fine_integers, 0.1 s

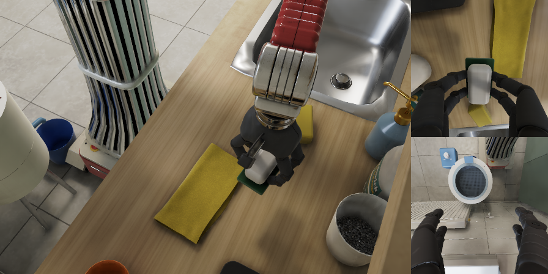R 532 -243 206, 0 0 -100, 0 100 0, 126, tips 18 -74 147, 18 74 147, -18 74 147, -18 -74 147. L 375 681 100, 0 0 -100, -15 -99 0, 37, tips 18 25 146, 18 -28 147, -18 -28 147, -18 27 147. Camera 713 750 706, -47 -26 -84, -47 88 -2
53214,-24277,20592,-27,-31406,3,12610,1842,-7381,14668,1842,7363,14674,-1842,7363,14674,-1842,-7363,14674,37517,68124,10040,31323,-2338,72,3673,1833,2460,14618,1842,-2813,14698,-1842,-2806,14723,-1842,2736,14716

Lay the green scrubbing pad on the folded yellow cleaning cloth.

53236,-24279,20576,-27,-31408,-4,12610,1842,-7381,14669,1842,7362,14674,-1842,7362,14674,-1842,-7362,14675,40446,63704,10214,31340,-2211,43,2209,1833,795,13975,1842,-104,13698,-1842,-96,13668,-1842,-48,13643
